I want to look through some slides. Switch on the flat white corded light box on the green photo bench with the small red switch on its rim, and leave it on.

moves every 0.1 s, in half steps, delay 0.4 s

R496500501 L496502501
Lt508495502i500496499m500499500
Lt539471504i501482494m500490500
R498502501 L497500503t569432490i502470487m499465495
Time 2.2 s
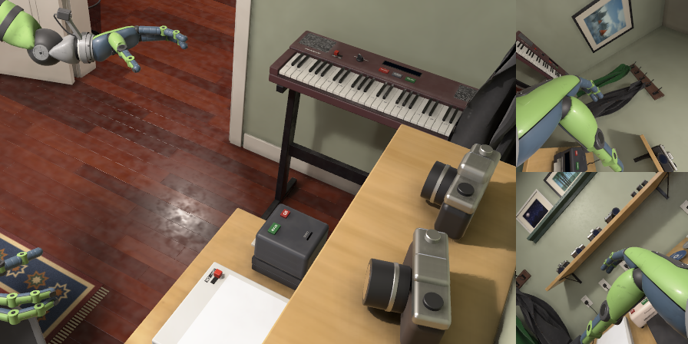C543 R423702400592505540539470413118t515472641i523610644m506610644e302639381 L459670516580494440440500420118t515527641i523390644m506390644e312635541

Lt564397465i503456473m498457490
Lt519386445m498452478
Lt481414453i502482484m499472482
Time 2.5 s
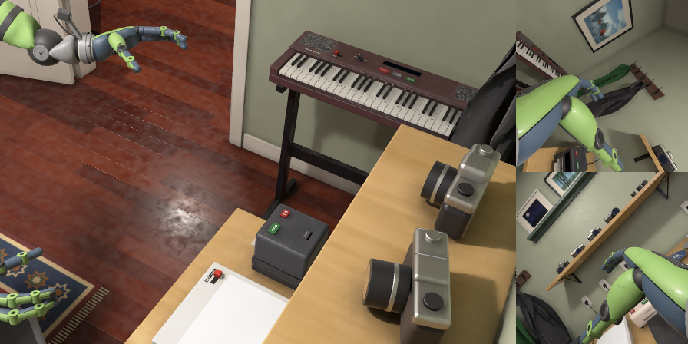C543 R423702400592505540539470413118t515472641i523610644m506610644e302639381 L459670516580495440440500420118t520525642i523387643m506389644e312635541

R496500501 L496500501t476458477i501494493m500487489
Lt485488495i498504503m500500499
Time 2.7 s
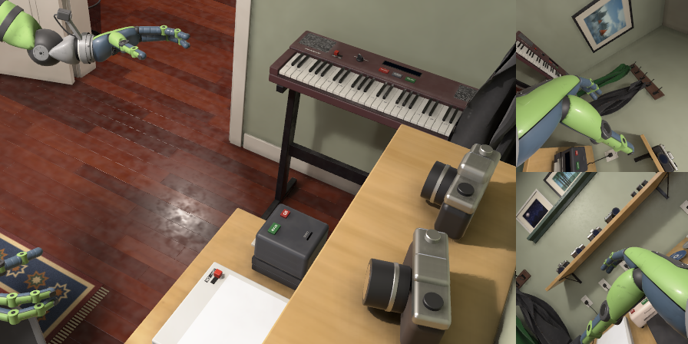C543 R423702400592505540539470413118t515472641i523610644m506610644e302639381 L459670516580495440440500420103t571485640i525366635m506366642e312635541

Lt496510509i491533525m499534521
Lt489528515i488577536m499595520
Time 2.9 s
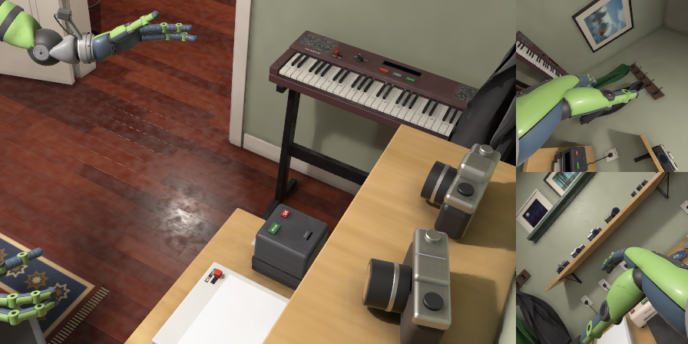C543 R423702400592505540539470413118t515472641i523610644m506610644e302639381 L459670516580495440440500420053t591407600i526342617m504336629e312635541

Lt476545513i491597525m502627473
Lt460555499i497578507m503597438
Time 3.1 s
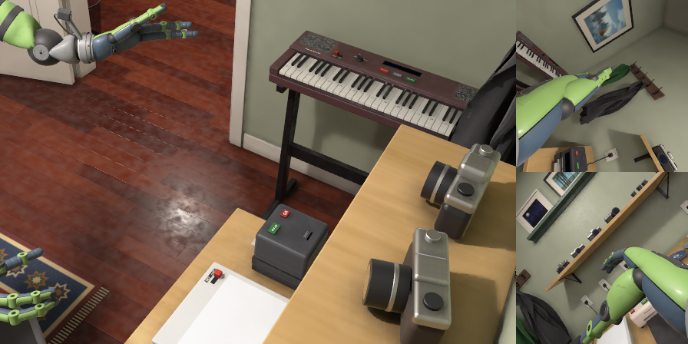C543 R423702400592505540539470413118t515472641i523610644m506610644e302639381 L459670516580495440440500420033t571383587i527339614m504330623e312635541

Lt464544491i501546495m504541440
Lt478524492i501519496
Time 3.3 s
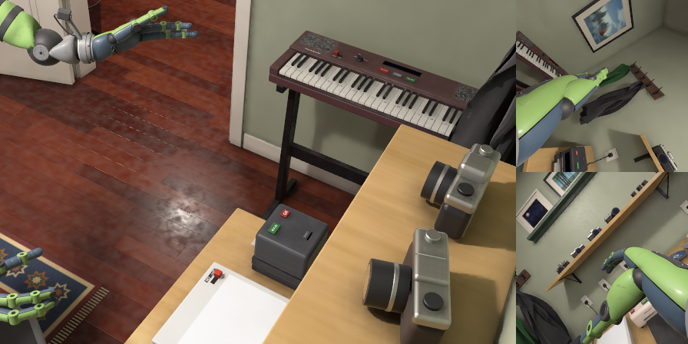C543 R423702400592505540539470413118t515472641i523610644m506610644e302639381 L459670516580495440440500420018t568387592i521358631m504350637e312635541

Lt492508494i500509497
Lt497505498i500504498m500500498
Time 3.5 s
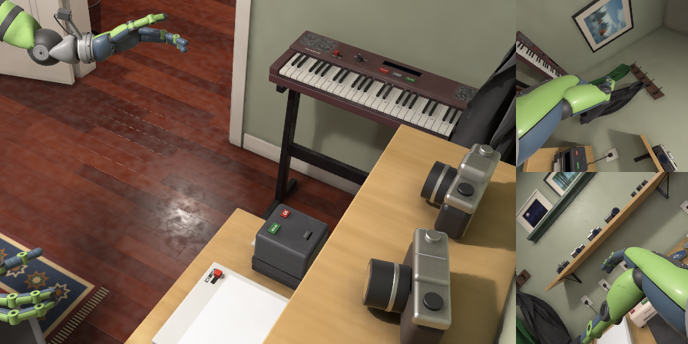C543 R423702400592505540539470413118t515472641i523610644m506610644e302639381 L459670516580495440440500420000t553416602i514426650m504448625e312635541

L500512494506502500500
L507532479515504500500t499503500
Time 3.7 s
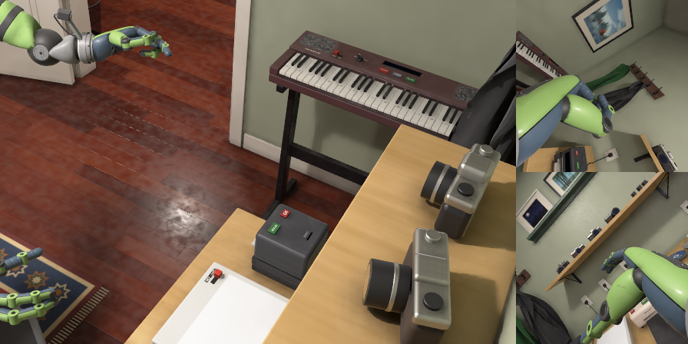C543 R423702400592505540539470413118t515472641i523610644m506610644e302639381 L459670516580495440440500420000t527446594i515452646m507466584e312635541

L516558462525508501500
L522580448534510501500
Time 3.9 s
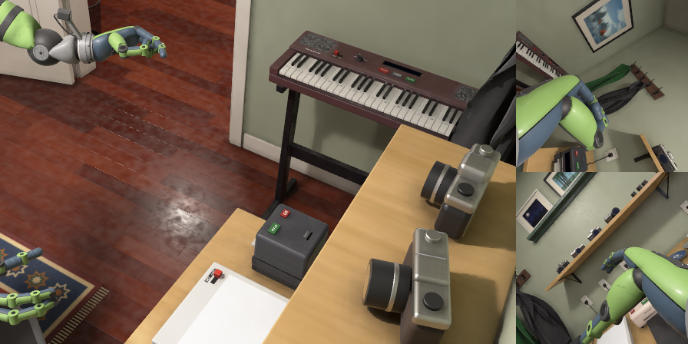C543 R423702400592505540539470413118t515472641i523610644m506610644e302639381 L459670516580495440440500420000t523449592i515457645m507466582e312635541

L526594438538512501500
L527600434542512500500
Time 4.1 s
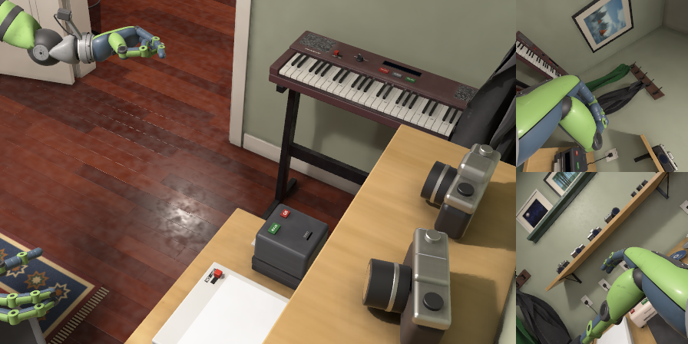C543 R423702400592505540539470413118t515472641i523610644m506610644e302639381 L459671515579496439439502421000t522452591i515458644m507466581e314634541

L530602433542512500500
L533600434544512500500
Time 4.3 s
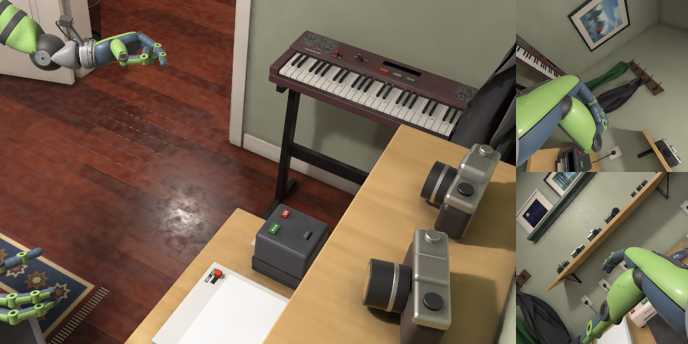C543 R423702400592505540539470413118t515472641i523610644m506610644e302639381 L461676511578501437438508422000t522452591i515458644m507466581e320633541

L533600434542512502500
L531600435542512502500
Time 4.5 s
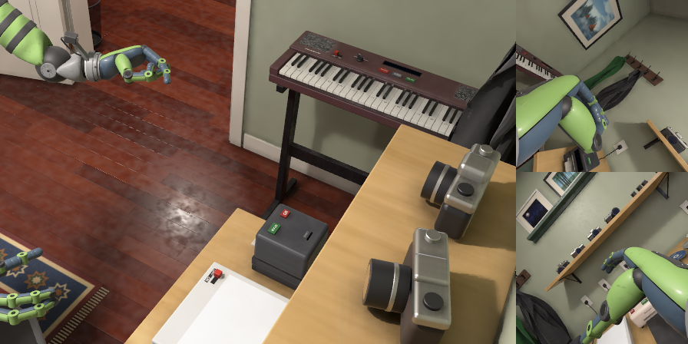C543 R423702400592505540539470413118t515472641i523610644m506610644e302639381 L464685506576509435435516426000t522452591i515458644m507466581e329633541

L532602437542512502500
L533602434544514500500
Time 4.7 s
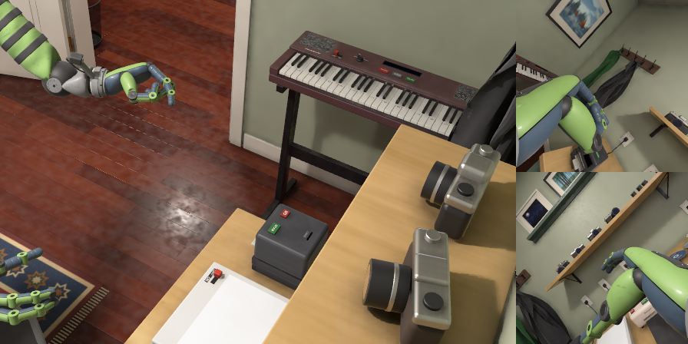C543 R423702400592505540539470413118t515472641i523610644m506610644e302639381 L466694500573517434432525431000t522452591i515458644m507466581e339633542

L535602434544514500500
L537600433542512500500
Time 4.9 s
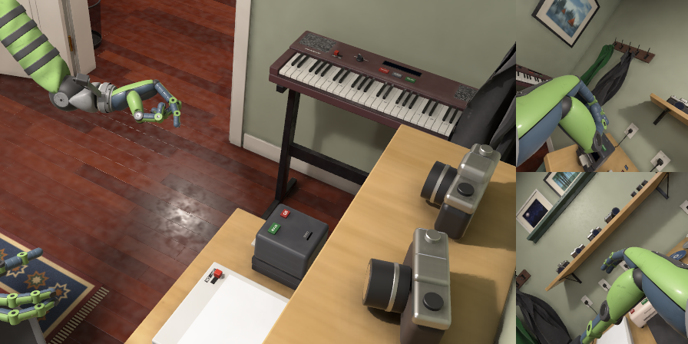C543 R423702400592505540539470413118t515472641i523610644m506610644e302639381 L469703494571526435430533437000t522452591i515458644m507466581e349634542

L537602433542512502500
L539600433542512502500
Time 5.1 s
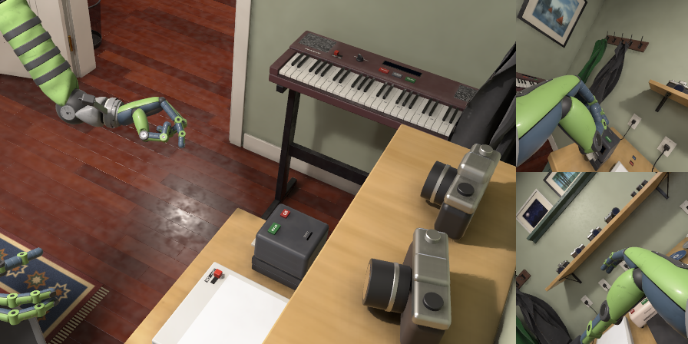C543 R423702400592505540539470413118t515472641i523610644m506610644e302639381 L472713489569535436427540444000t522452591i515458644m507466581e360637543

L541602434544512502500e630570473
L546602435542512500500e623574466
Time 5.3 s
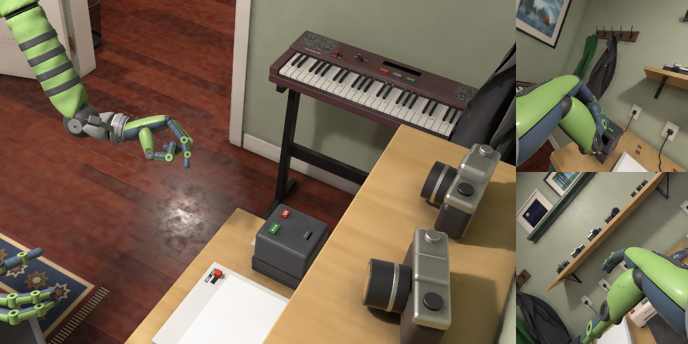C543 R423702400592505540539470413118t515472641i523610644m506610644e302639381 L475722483566543438425547453000t522452591i515458644m507466581e370641543

L546596443540512501500
L542586450535510500500
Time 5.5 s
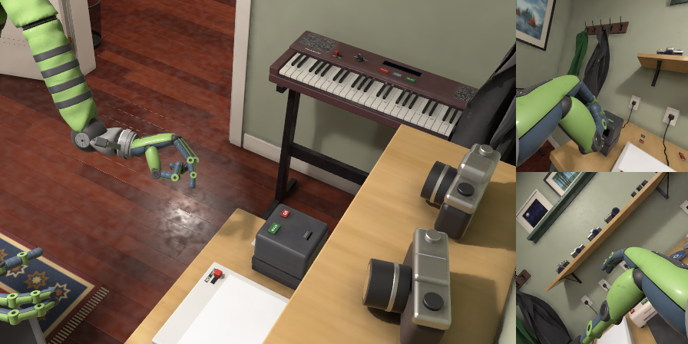C543 R423702400592505540539470413118t515472641i523610644m506610644e302639381 L479731477564551442424552462000t522452591i515458644m507466581e380645541

L533568463530508502500
L524550474521506500500
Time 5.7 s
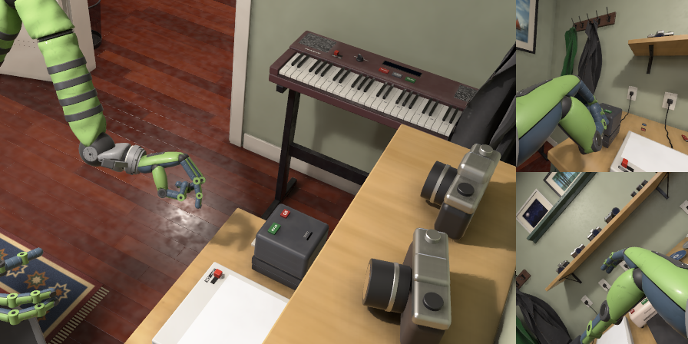C543 R423702400592505540539470413118t515472641i523610644m506610644e302638381 L483740472561559447422556472000t522452591i515458644m507466581e389650539

L516532485515504500500
L508518493
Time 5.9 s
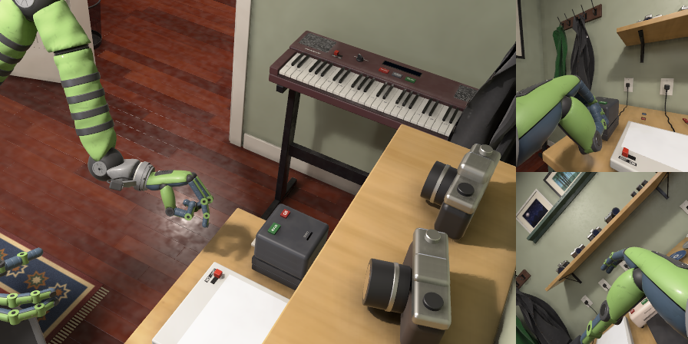C543 R423702400592505540539470413118t515472641i523610644m506610644e302639381 L487749467559565452421558481000t522452591i515458644m507466581e397655536

hold
L500502500
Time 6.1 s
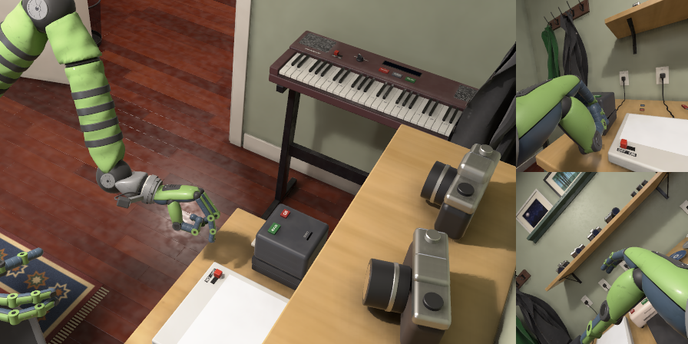C543 R423702400592505540539470413118t515472641i523610644m506610644e302639381 L490755464558569457420559488000t522452591i515458644m507466581e401658534

hold
hold
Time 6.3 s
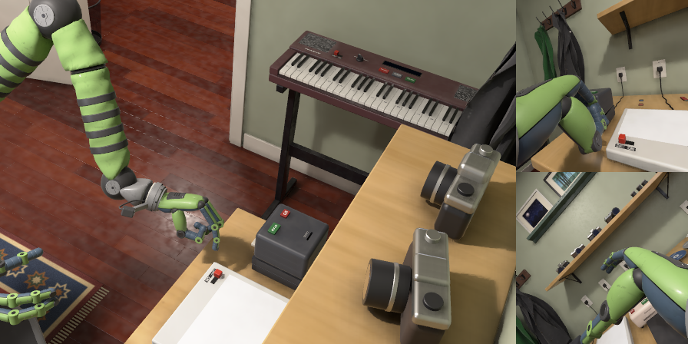C543 R423702400592505540539470413118t515472641i523610644m506610644e301639381 L491758463557571459420560492000t522452591i515458644m507466581e402659532

hold
hold
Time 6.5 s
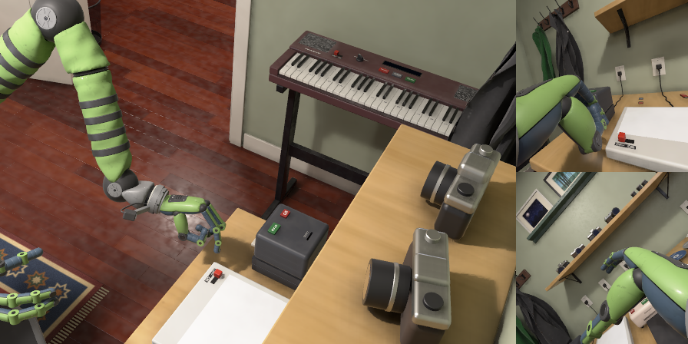C543 R423702400592505540539470413118t515472641i523610644m506610644e301639381 L492758463557571459420560492000t522452591i515458644m507466581e403659532

hold
L494500502
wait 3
L498502501
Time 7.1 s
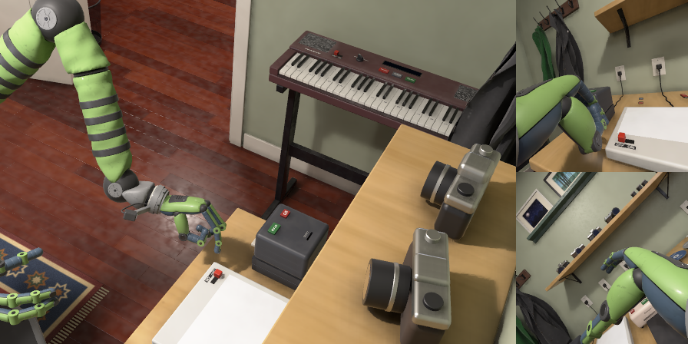C543 R423702400592505540539470413118t515472641i523610644m506610644e302639381 L492758463557571459420560492000t522452591i516458644m507466581e403659532

L508512498
L517526493
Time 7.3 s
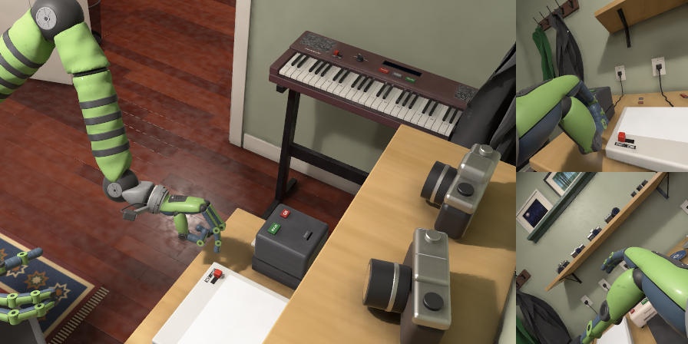C543 R423702400592505540539470413118t515472641i523610644m506610644e302639381 L492758463557571459420560492000t522452591i515458644m507466581e402659532

L522538491
L520544490
L514538490
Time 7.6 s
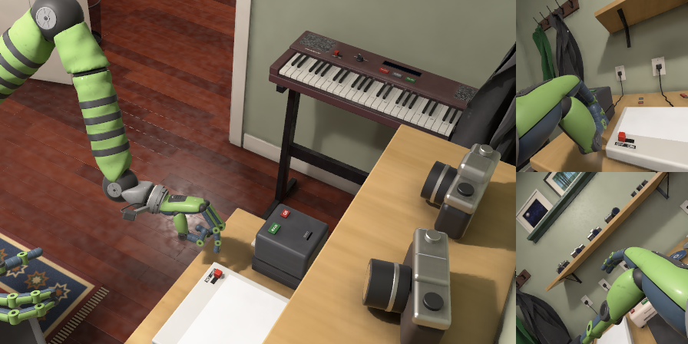C543 R423702400592505540539470413118t515472641i523610644m506610644e302639381 L492758463557571459420560492000t522452591i515458644m507466581e403660532

L505530488
L495518483
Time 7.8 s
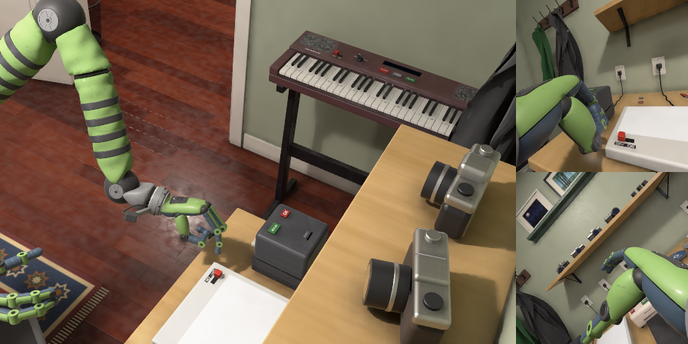C543 R423702400592505540539470413118t515472641i523610644m506610644e302639381 L494761462557571459420560492000t522452591i515458644m507466581e406662531

L488508481
L483502478
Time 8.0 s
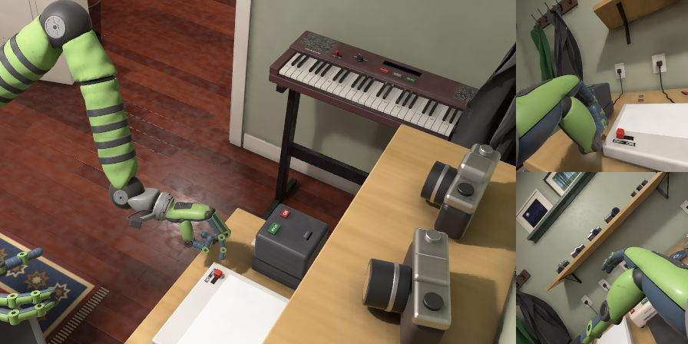C543 R423702400592505540539470413118t515472641i523610644m506610644e302639381 L496765461557571459420560492000t522452591i515458644m507466581e408665530

L483500478
L484502480
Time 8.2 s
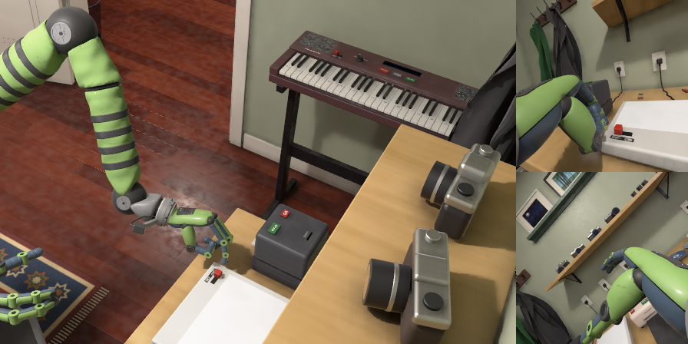C543 R423702400592505540539470413118t515472641i523610644m506610644e301639381 L496767460557571459420560492000t522452591i515458644m507466581e410667529

L486502481i500501500
L490500486
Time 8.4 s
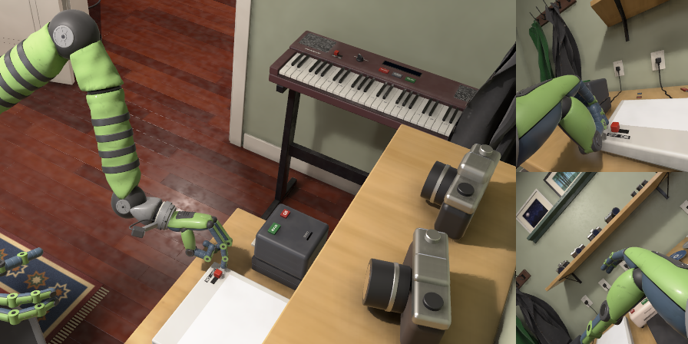C543 R423702400592505540539470413118t515472641i523610644m506610644e301639381 L495768458557571459420560492000t522452591i515458644m507466581e410667528

Li500502500
Li500501500
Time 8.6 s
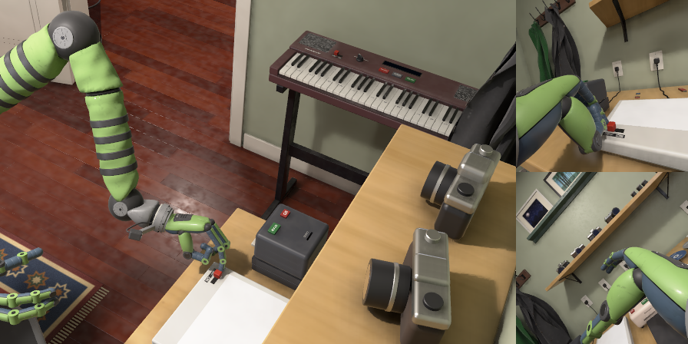C543 R423702400592505540539470413118t515472641i523610644m506610644e301639381 L494768457557571459420560492000t522452591i515458644m507466581e411667527

hold
Li500501499
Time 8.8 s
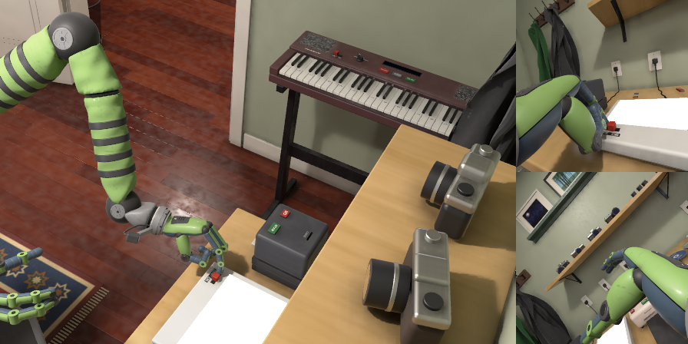C543 R423702400592505540539470413118t515472641i523610644m506610644e301639381 L493768455557571459420560492000t522452591i515458644m507466581e411667526

L498498501
L497488505
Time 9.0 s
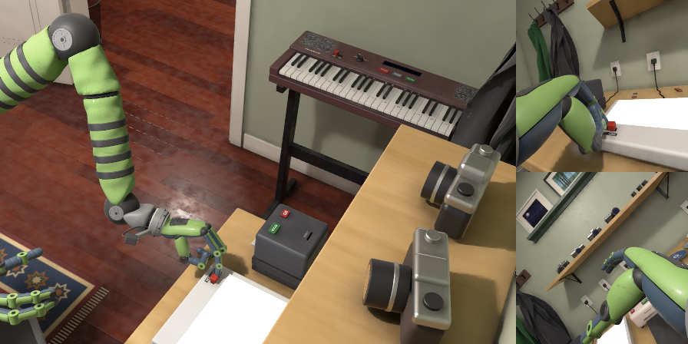C543 R423702400592505540539470413118t515472641i523610644m506610644e301639381 L493768454557571459420560492000t522452591i515458644m507466581e411667526

L493474512
L483448520
L470426527
L450408537
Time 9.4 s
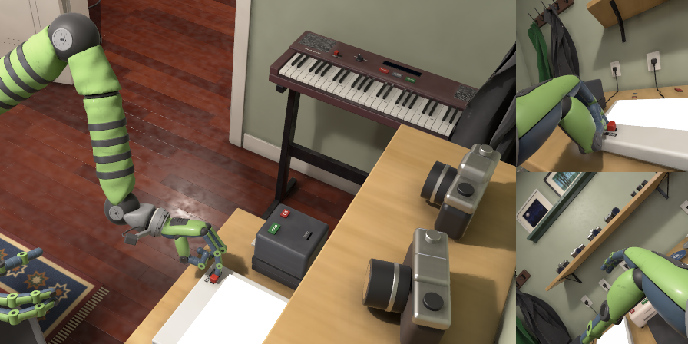C543 R423702400592505540539470413118t515472641i523610644m506610644e301639381 L493767455557571459420560492000t522452591i515459644m507466581e410667526

L436406546
L434418544
